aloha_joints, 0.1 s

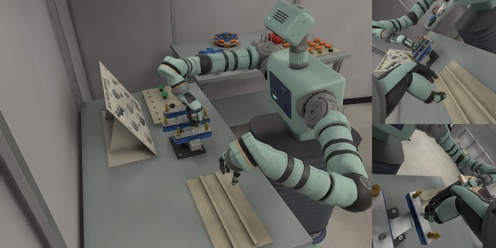R joints 101 19 -49 62 146 -114 -21, 494 90 158, 3 -2 -100, -58 81 -3, 19, tips 13 23 105, 19 55 105, 4 55 106. L joints 39 83 -1 99 157 -114 -15, 442 356 139, 1 0 -100, -13 99 0, 36, tips 13 -15 104, 18 -64 105, 3 -63 105. Torso joints 179. Base. Camera 656 911 750, -13 -80 -58, -98 18 -3
[0.678, 1.440, -0.019, 1.736, 2.746, -1.993, -0.259, 0.44, 0.013, -0.015, 0.104, 0.018, -0.064, 0.105, 0.003, -0.063, 0.105, 1.765, 0.340, -0.852, 1.087, 2.555, -1.990, -0.363, 0.23, 0.013, 0.023, 0.105, 0.019, 0.055, 0.105, 0.004, 0.055, 0.106, 0.179, 0.000, 0.000, 0.000]

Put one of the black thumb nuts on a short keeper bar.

[0.677, 1.440, -0.019, 1.736, 2.746, -1.993, -0.259, 0.45, 0.013, -0.015, 0.104, 0.018, -0.064, 0.105, 0.003, -0.063, 0.105, 1.749, 0.337, -0.852, 1.094, 2.536, -1.979, -0.372, 0.05, 0.014, 0.034, 0.103, 0.018, 0.048, 0.104, 0.004, 0.051, 0.104, 0.180, 0.000, 0.000, 0.000]
